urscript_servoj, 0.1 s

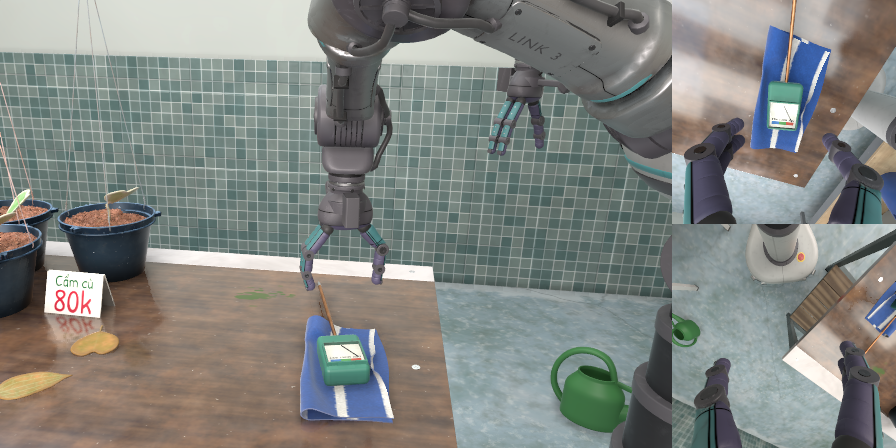R joints 145 2 49 106 -34 -55 -26, 272 -6 230, 0 0 -100, 0 100 0, 83, tips 0 -50 96, 8 49 97, -8 49 97. L joints 146 63 9 120 98 56 -81, 267 300 111, 0 0 -100, -49 -87 0, 63, tips 0 37 96, 8 -37 97, -8 -37 97. Torso joints 242. Camera -162 659 343, 74 -60 -29, -62 -78 3
servoj([2.5258, 0.0401, 0.8607, 1.8567, -0.5934, -0.9659, -0.4585]) # right
rq_move(0) # right
set_thumb([0.000, -0.050, 0.096]) # right
set_index([0.008, 0.049, 0.097]) # right
set_middle([-0.008, 0.049, 0.097]) # right
servoj([2.5512, 1.0954, 0.1656, 2.0982, 1.7099, 0.9696, -1.4119]) # left
rq_move(63) # left
set_thumb([0.000, 0.037, 0.096]) # left
set_index([0.008, -0.037, 0.097]) # left
set_middle([-0.008, -0.037, 0.097]) # left
set_torso([0.242])

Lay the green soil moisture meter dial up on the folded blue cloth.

servoj([2.5249, 0.0393, 0.8599, 1.8569, -0.5941, -0.9646, -0.4582]) # right
servoj([2.6193, 1.0998, 0.1573, 2.1058, 1.7483, 1.0193, -1.4317]) # left
rq_move(62) # left
set_thumb([0.000, 0.038, 0.096]) # left
set_middle([-0.008, -0.036, 0.097]) # left
